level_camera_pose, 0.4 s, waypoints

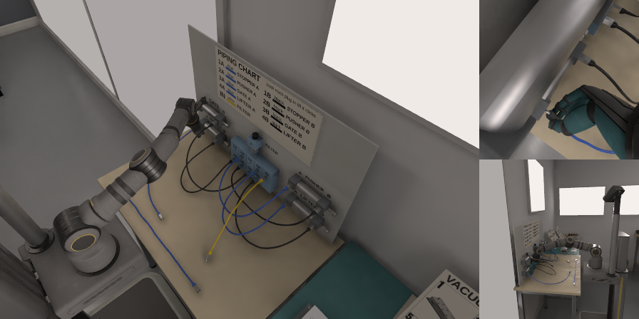R -181 971 1025, -24 61 75, 42 77 -49, 9, tips 10 29 104, 18 50 105, 4 51 105. Base. Camera 1058, 0 75 66, 100 -1 0
R455743506476561575542577451009t500500500i500500500m500500500 B500500500

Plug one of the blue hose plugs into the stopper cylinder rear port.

R455742506476561575542577451000t505515495i499493497m500493497
